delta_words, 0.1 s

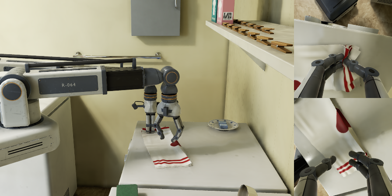R 82 500 1150, 0 100 0, 92 0 -38, 30, tips 0 -25 145, 12 22 146, -12 22 146. L 11 559 1362, -1 100 -3, -5 3 100, 0, tips 0 10 143, 12 -5 145, -12 -5 145. Camera 575, 0 28 96, 100 1 0

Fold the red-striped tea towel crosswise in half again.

R right 1 away 4 cw 1 close 3t500502501i500499500m500499500 L down 1 tipnear 1 open 1t500498499i500502499m500502499
